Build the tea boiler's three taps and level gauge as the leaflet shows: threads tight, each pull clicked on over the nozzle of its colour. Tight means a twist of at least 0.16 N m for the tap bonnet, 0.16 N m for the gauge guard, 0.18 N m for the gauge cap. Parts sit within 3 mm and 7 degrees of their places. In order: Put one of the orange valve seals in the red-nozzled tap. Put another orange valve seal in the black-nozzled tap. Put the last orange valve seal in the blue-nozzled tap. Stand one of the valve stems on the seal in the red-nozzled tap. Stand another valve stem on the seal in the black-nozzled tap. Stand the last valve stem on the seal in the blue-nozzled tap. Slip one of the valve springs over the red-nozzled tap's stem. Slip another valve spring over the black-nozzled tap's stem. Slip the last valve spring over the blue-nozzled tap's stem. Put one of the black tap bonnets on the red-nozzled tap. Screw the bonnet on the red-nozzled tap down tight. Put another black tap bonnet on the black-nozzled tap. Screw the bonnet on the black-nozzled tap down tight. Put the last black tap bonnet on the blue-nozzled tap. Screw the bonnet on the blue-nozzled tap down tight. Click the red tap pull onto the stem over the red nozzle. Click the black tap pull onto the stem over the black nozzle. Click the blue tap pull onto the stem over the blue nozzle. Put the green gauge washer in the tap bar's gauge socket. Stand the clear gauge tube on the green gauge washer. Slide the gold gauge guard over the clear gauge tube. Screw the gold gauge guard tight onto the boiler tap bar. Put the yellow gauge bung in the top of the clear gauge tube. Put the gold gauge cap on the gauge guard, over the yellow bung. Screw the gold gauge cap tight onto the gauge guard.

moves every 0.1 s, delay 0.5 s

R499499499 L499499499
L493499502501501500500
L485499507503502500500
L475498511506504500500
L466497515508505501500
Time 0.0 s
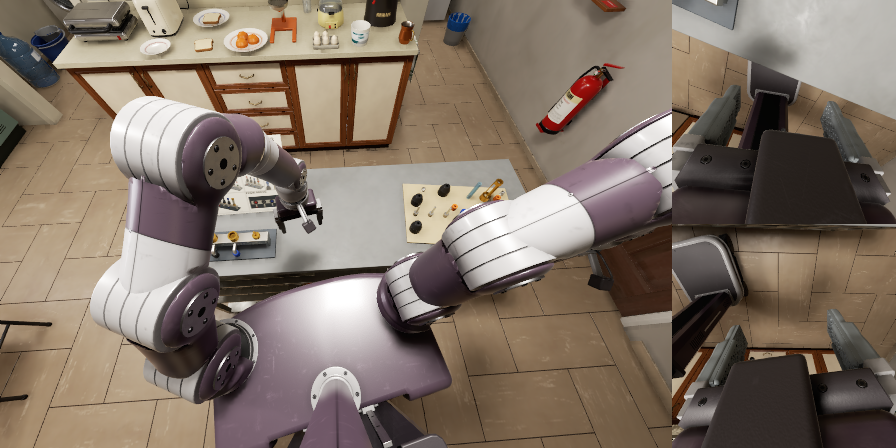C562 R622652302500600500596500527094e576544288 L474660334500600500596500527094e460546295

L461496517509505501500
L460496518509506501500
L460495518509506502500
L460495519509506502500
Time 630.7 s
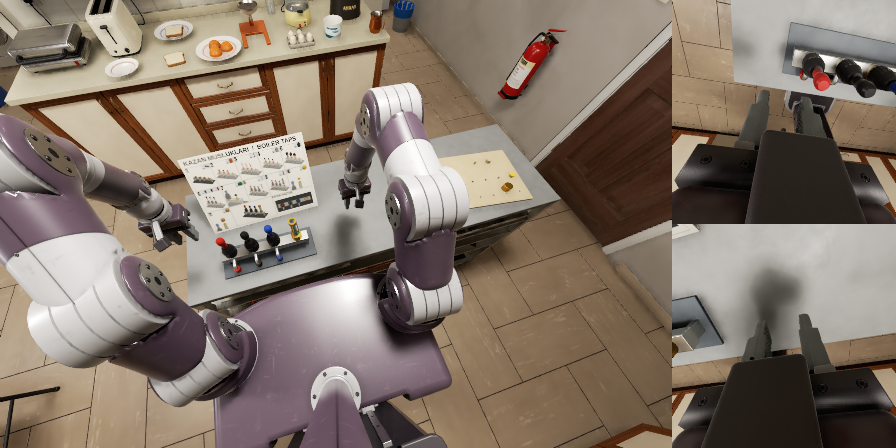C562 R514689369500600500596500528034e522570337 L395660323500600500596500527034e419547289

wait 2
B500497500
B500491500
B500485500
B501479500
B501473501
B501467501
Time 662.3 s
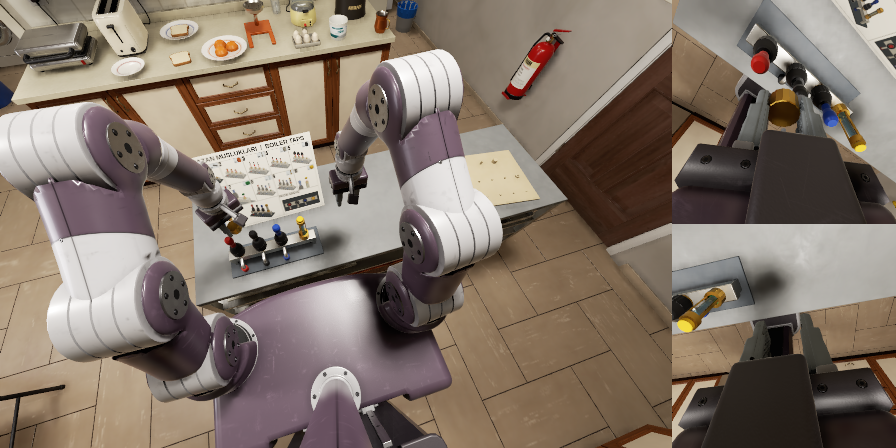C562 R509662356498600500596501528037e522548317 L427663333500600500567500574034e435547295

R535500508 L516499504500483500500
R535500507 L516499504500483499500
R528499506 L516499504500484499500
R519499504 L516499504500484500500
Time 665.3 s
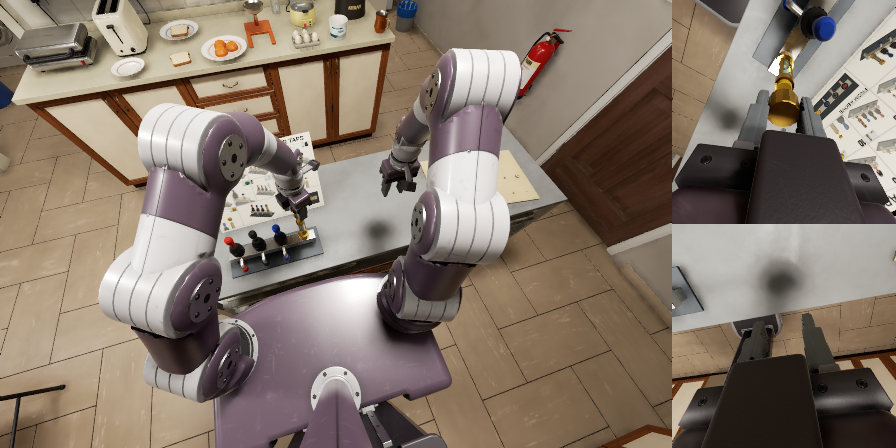C562 R543662364499600500596501527040e540549321 L471664346500600500435500576034e459553302

L498500498499499500500
hold
L498501499
L499502499
L499503499
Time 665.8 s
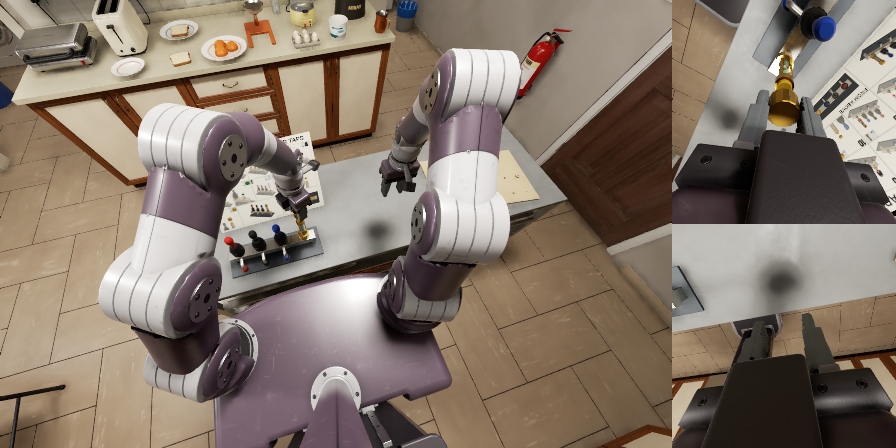C562 R543662364499600500596501527040e540549321 L471664346500600500435500576034e459553302

L499504499
L499504498
L500503498
L500503499
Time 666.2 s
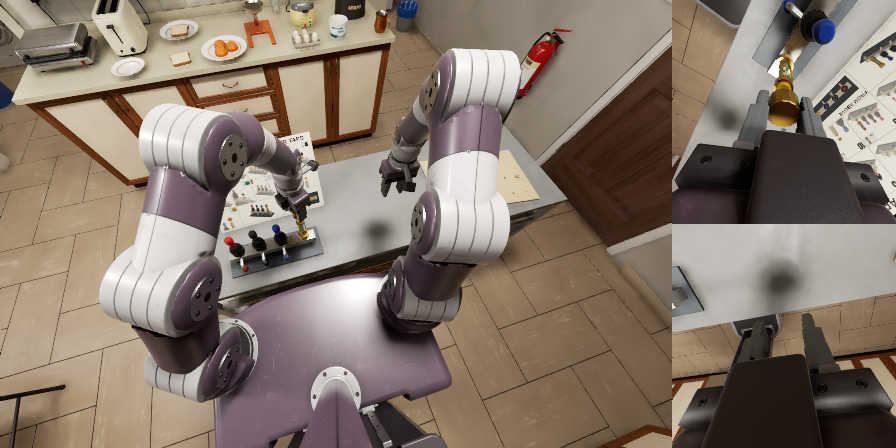C562 R543662364499600500596501527040e540549321 L470665345500600499435500576034e459554303

L499504499
L499504499
L500503499
L500503498
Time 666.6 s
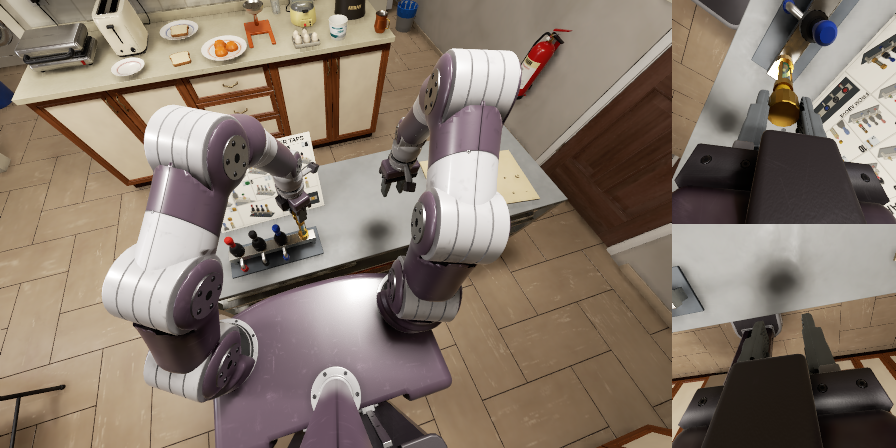C562 R543662364499600500596501527040e540549321 L470667345500600499435500576034e459555303

L499503498
L499503498
L499503499
L499504499
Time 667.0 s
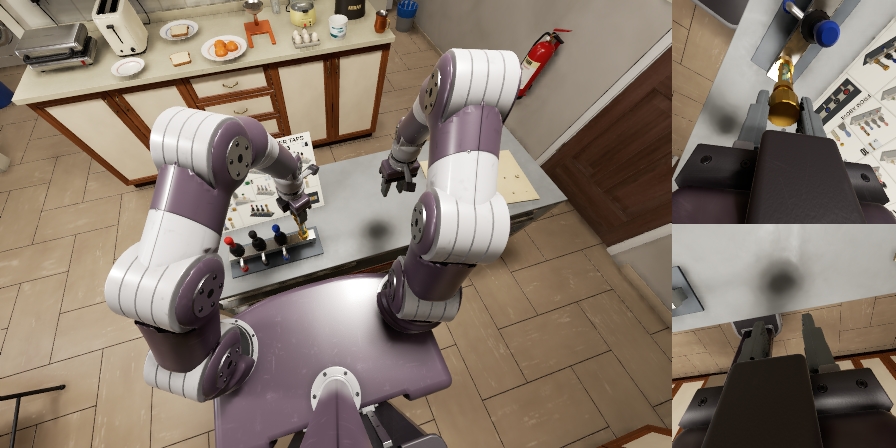C562 R543662364499600500596501527040e540549321 L470669345500600499435500576034e459556305

L499504499
L500503498
L500503498
L500504499
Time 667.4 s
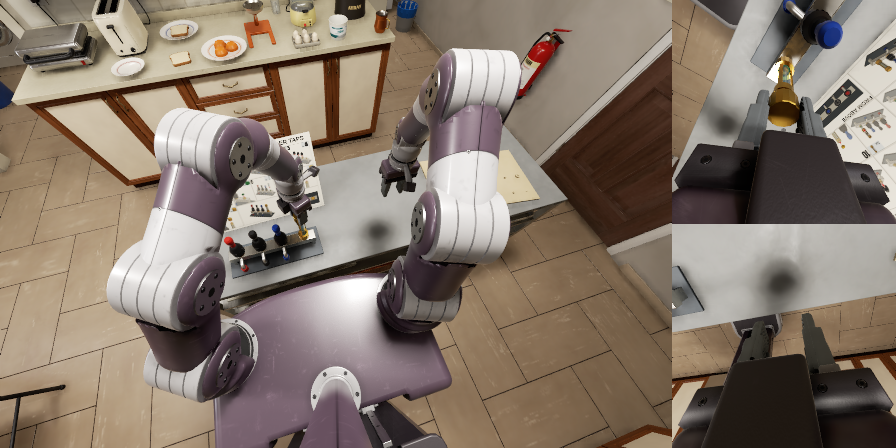C562 R543662364499600500596501527040e540549321 L470671345500600499435500576034e460557305

L499504499
L499503499
L499502499
L499499499
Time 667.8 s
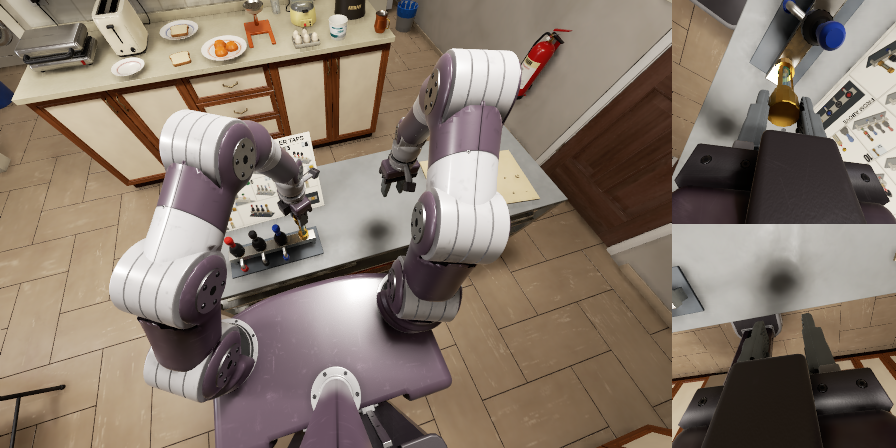C562 R543662364499600500596501527040e540549321 L470673345500600499435500576034e460559306

hold
hold
hold
hold
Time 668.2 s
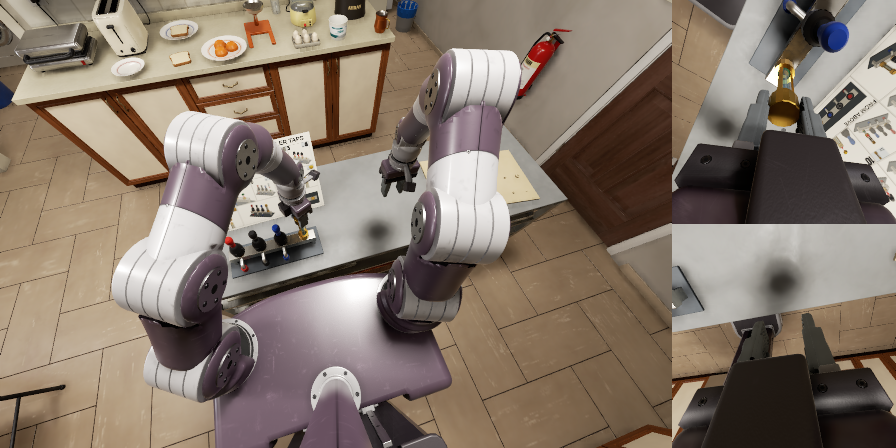C562 R543662364499600500596501527040e540549321 L470675345500600500435500576034e460560307

hold
L499499499500505499500
L499499499500522499500
L499500499500537499500
L499500499500542499500
L499501499500543500500
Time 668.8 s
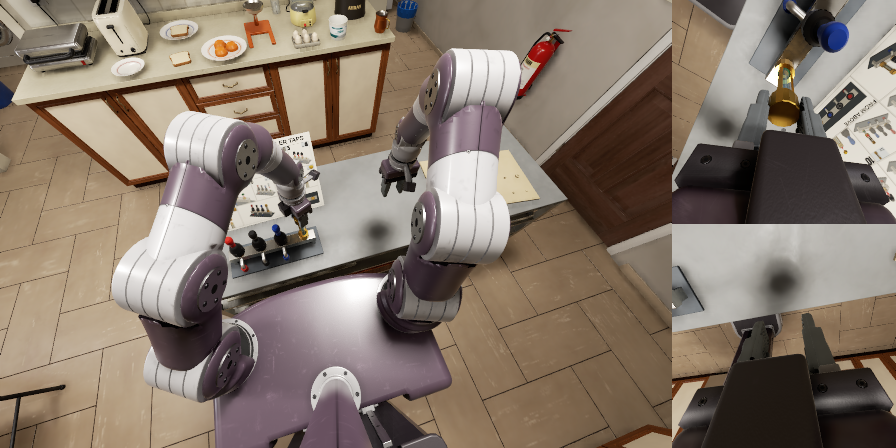C562 R543662364499600500596501527040e539549321 L470674345500600500435500576034e460560307

L499500499500543500500
L499500499500543500500
L499500499500543500500
L499500499500543500500
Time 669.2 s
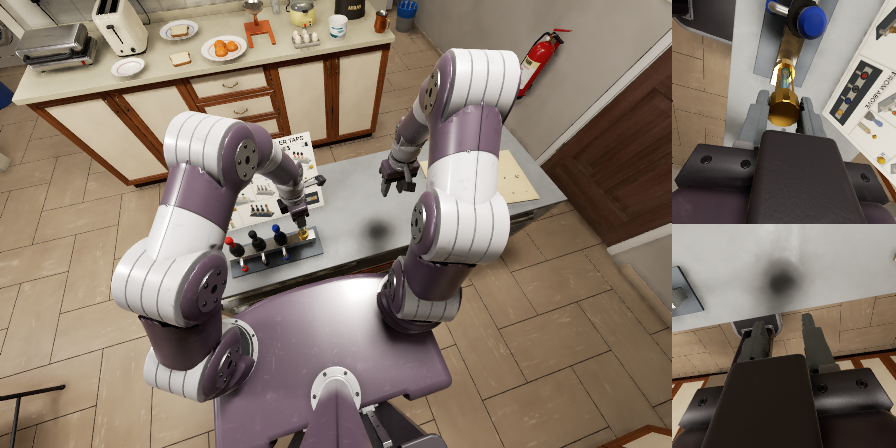C562 R543662364499600500596501527040e539549321 L470675345500600500468500595034e460560307

L499500499500543500500
L499500499500543500500
L499500499500542500500
L499500499500543500500
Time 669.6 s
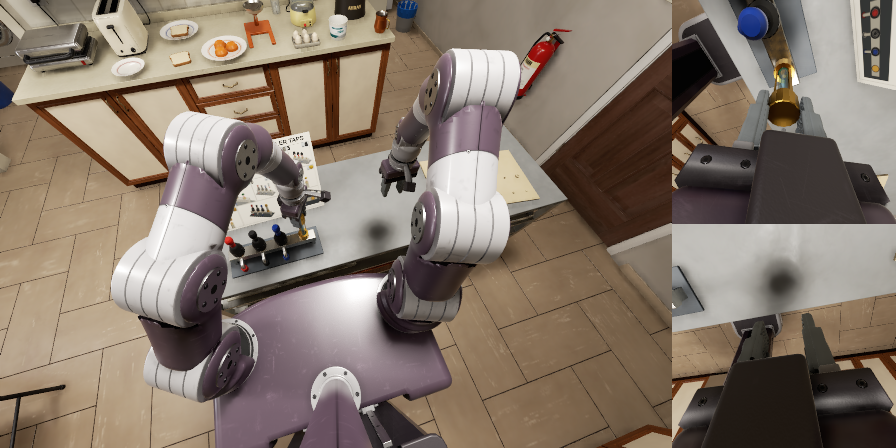C562 R543662364499600500596501527040e539549321 L470675345500600500532500595034e460560307

L499500499500543500500
L499500499500543500500
L499500499500543500500
L499500499500543500500
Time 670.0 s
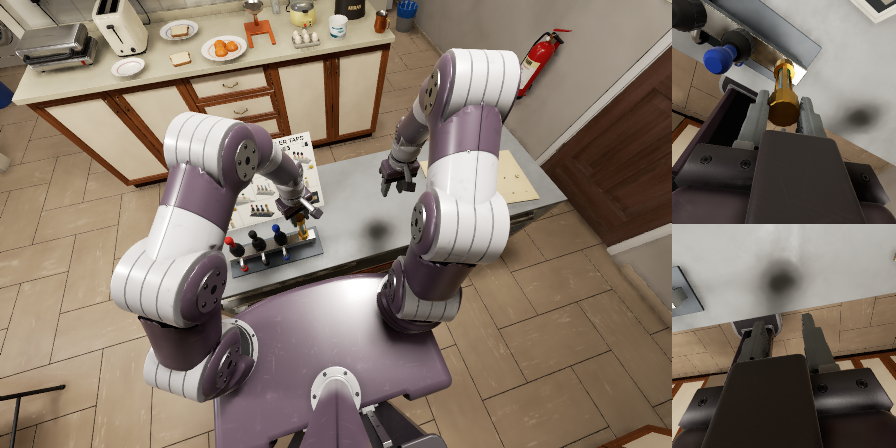C562 R543662364499600500596501527040e539549321 L470675345500600500583500555034e460560307

L499500499500543500500
L499500499500543500500
L499500499500543500500
L499499499500543500500
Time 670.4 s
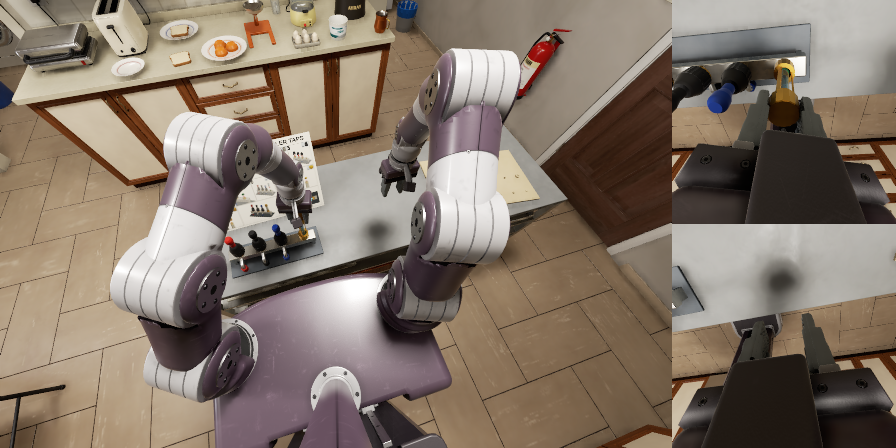C562 R543662364499600500596501527040e539549321 L470675345500600500600500493034e460560307

L499500499500543500500
L499500499500543500500
L499500499500542500500
L499500499500543500500
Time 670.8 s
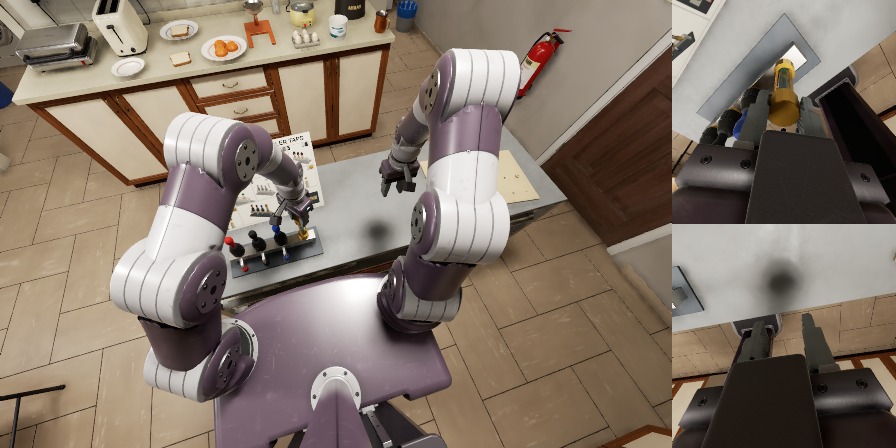C562 R543662364499600500596501527040e539549321 L470675346500600500575500433034e460560307

L499500499500543500500
L499499499500543500500
L499500499500543500500
L499500499500543500500
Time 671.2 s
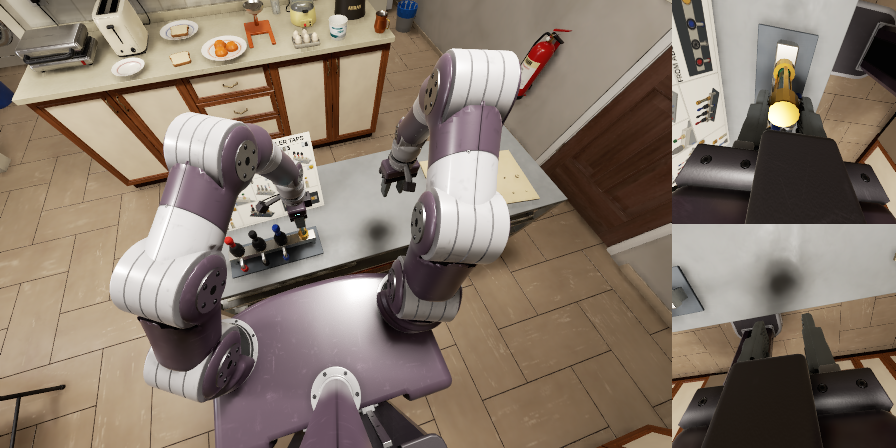C562 R543662364499600500596501527040e539549321 L470675346500600500519500402034e460560307

L499500499500543500500
L499500499500542500500
L499499499500542500500
L499500499500538500500
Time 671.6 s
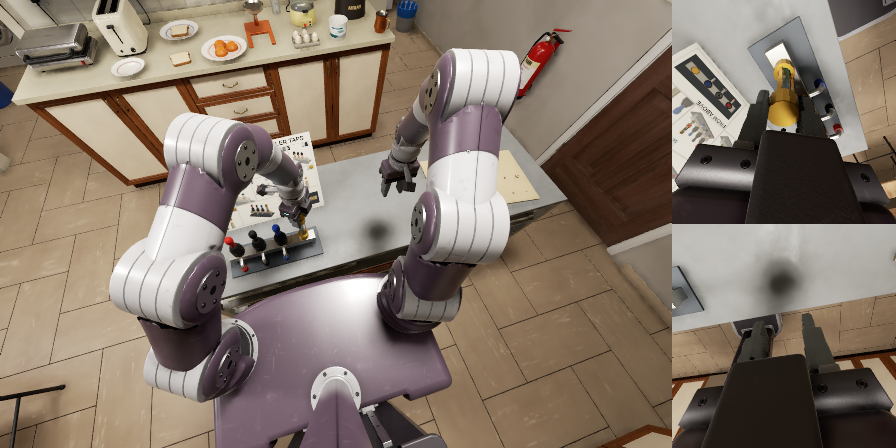C562 R543662364499600500596501527040e539549321 L470675345500600500455500411034e460560307

L499499499500522500500
hold
hold
L499499499500500500515
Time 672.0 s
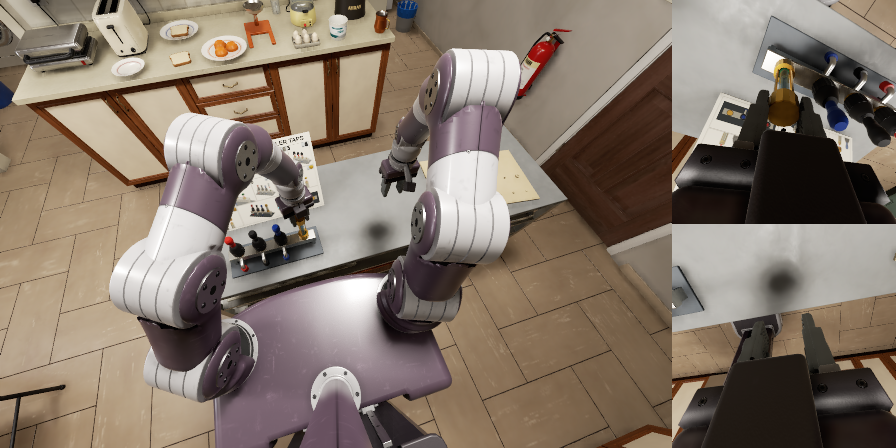C562 R543662364499600500596501527040e539549321 L470675346500600500410500456034e460560307

L499499499500500500510
hold
hold
hold
